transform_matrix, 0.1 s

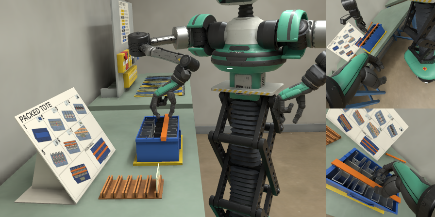R 405 -176 148, 0 0 -100, 51 -86 0, 31, tips 15 24 125, 24 70 125, 6 70 125, -10 40 66, -21 39 59. L 334 278 169, -3 -3 -100, -9 100 -3, 23, tips 15 -28 124, 24 -66 125, 6 -66 125, -10 -40 66, -21 -39 59. Base. Camera 1476 549 507, -80 -54 -25, -55 83 -4
right matrix: 0.860 0.511 -0.004 0.405 0.511 -0.860 -0.004 -0.176 -0.006 0.002 -1.000 0.148; gripper: 0.031; thumb: 0.015 0.024 0.125; index: 0.024 0.070 0.125; middle: 0.006 0.070 0.125; ring: -0.010 0.040 0.066; little: -0.021 0.039 0.059
left matrix: -0.996 -0.086 -0.026 0.334 -0.085 0.996 -0.029 0.278 0.028 -0.027 -0.999 0.169; gripper: 0.023; thumb: 0.015 -0.028 0.124; index: 0.024 -0.066 0.125; middle: 0.006 -0.066 0.125; ring: -0.010 -0.040 0.066; little: -0.021 -0.039 0.059
base: 0.000 0.000 0.000

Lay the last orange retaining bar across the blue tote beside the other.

right matrix: 0.841 0.541 -0.001 0.409 0.541 -0.841 0.003 -0.213 0.001 -0.003 -1.000 0.152; gripper: 0.034; thumb: 0.015 0.022 0.125; index: 0.024 0.071 0.125; middle: 0.006 0.071 0.125; ring: -0.010 0.040 0.065
left matrix: -0.996 -0.086 -0.026 0.334 -0.085 0.996 -0.029 0.278 0.028 -0.027 -0.999 0.170; thumb: 0.015 -0.027 0.124; index: 0.023 -0.066 0.125; ring: -0.010 -0.041 0.065
